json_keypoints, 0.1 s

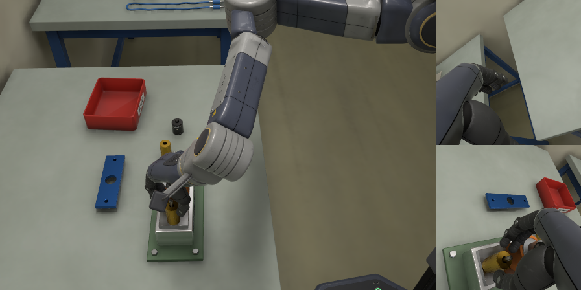R 544 -130 118, 0 -1 -100, 62 -79 0, 31, tips 14 23 124, 24 69 125, 6 69 125, -10 40 63, -21 40 56. L 413 303 276, 0 0 -100, -100 0 0, 96, tips 15 12 123, 21 -106 124, 4 -106 125, -13 -107 122, -28 -104 102. Base. Camera 540 359 760, -12 -69 -71, -98 18 -1
{"right": {"points": [544.2, -129.3, 238.1, 528.5, -109.9, 118.0, 559.8, -150.0, 118.2], "thumb": [13.9, 23.1, 123.8], "index": [24.0, 68.9, 124.9], "middle": [6.4, 69.1, 124.9], "ring": [-9.9, 39.9, 62.5], "little": [-21.4, 39.7, 56.1]}, "left": {"points": [413.0, 303.1, 396.0, 355.1, 302.8, 275.9, 471.1, 302.9, 276.0], "thumb": [15.0, 12.0, 123.1], "index": [21.1, -105.7, 124.2], "middle": [4.0, -106.2, 125.3], "ring": [-12.5, -106.9, 121.5], "little": [-28.2, -104.4, 102.2]}, "base": [0.0, 0.0, 0.000]}

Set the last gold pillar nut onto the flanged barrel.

{"right": {"points": [544.4, -129.4, 258.4, 528.4, -110.6, 138.4, 559.9, -149.5, 138.5], "thumb": [14.4, 24.4, 124.5], "index": [23.9, 68.2, 124.9], "middle": [6.4, 69.0, 124.9], "ring": [-9.9, 39.9, 64.5], "little": [-21.4, 39.7, 58.1]}, "left": {"points": [412.9, 303.2, 396.0, 355.0, 302.9, 276.0, 471.0, 303.0, 276.0]}, "base": [0.2, 0.1, 0.000]}
